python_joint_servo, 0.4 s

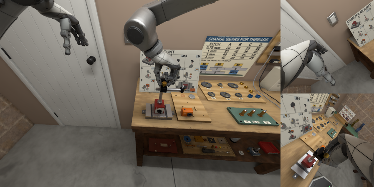R joints 132 38 -112 93 -66 98 -36, 526 -76 229, 0 0 -100, 17 -99 0, 19, tips 16 34 134, 26 68 136, 7 69 135, -11 43 70. L joints 75 68 -24 119 80 -110 58, 585 293 354, 0 0 -100, -100 0 0, 104, tips 9 10 133, 25 -112 135, 7 -113 135, -11 -113 131. Torso joints 646. Base. Camera 140 7 485, 77 4 -64, 5 -100 0
right.servo_j([2.295, 0.661, -1.960, 1.624, -1.150, 1.719, -0.635])
right.gripper.move(0.019)
right.move_thumb(0.016, 0.034, 0.134)
right.move_index(0.026, 0.068, 0.136)
right.move_middle(0.007, 0.069, 0.135)
right.move_ring(-0.011, 0.043, 0.070)
left.servo_j([1.301, 1.194, -0.421, 2.074, 1.393, -1.912, 1.020])
left.gripper.move(0.104)
left.move_thumb(0.009, 0.010, 0.133)
left.move_index(0.025, -0.112, 0.135)
left.move_middle(0.007, -0.113, 0.135)
left.move_ring(-0.011, -0.113, 0.131)
torso.move(0.646)
base.move(0.000, 0.000, 0.000)

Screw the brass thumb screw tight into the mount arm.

right.servo_j([2.283, 0.629, -1.998, 1.545, -1.049, 1.774, -0.502])
right.gripper.move(0.000)
right.move_thumb(0.017, 0.046, 0.131)
right.move_index(0.025, 0.061, 0.134)
right.move_middle(0.007, 0.063, 0.134)
right.move_ring(-0.011, 0.043, 0.069)
left.servo_j([1.302, 1.194, -0.422, 2.072, 1.392, -1.912, 1.018])
